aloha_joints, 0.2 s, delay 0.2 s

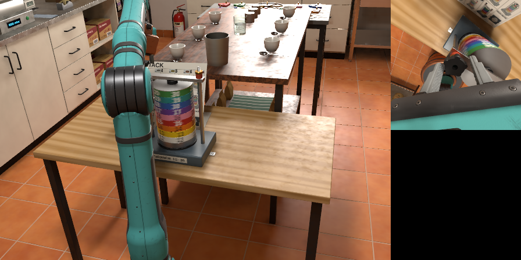R joints -46 2 82 0 96 155, 478 437 372, 0 0 -100, 95 -32 0, 54. Base. Camera -422 -681 876, 62 61 -49, 67 -74 -6
[-0.808, 0.028, 1.432, 0.000, 1.681, 2.707, 0.49, 0.000, 0.000, 0.000]

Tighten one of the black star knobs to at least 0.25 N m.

[-0.813, 0.027, 1.433, -0.005, 1.677, 1.740, 0.49, 0.000, 0.000, 0.000]
